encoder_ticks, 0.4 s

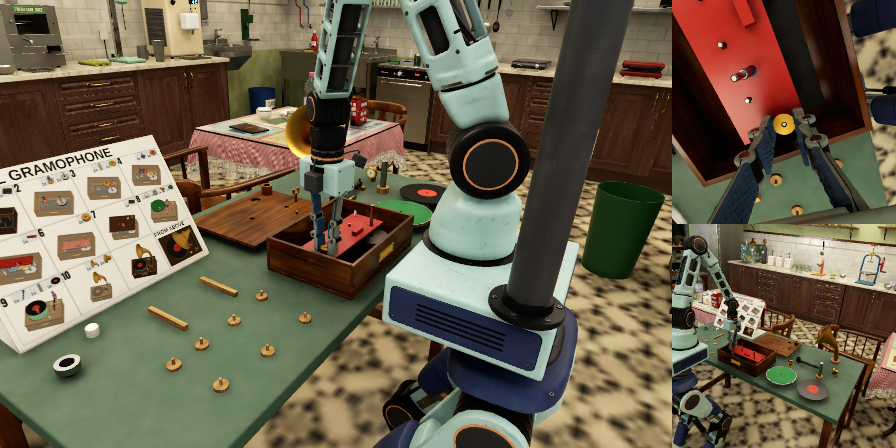R joints -22 22 -35 139 28 26 60, 335 -56 91, -1 0 -100, -99 12 1, 23. Torso joints 355. Base. Camera -115 661 530, 46 -78 -42, -85 -52 3
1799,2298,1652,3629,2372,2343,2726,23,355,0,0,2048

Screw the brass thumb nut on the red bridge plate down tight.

1767,2308,1614,3628,2409,2353,2852,0,355,0,0,2048
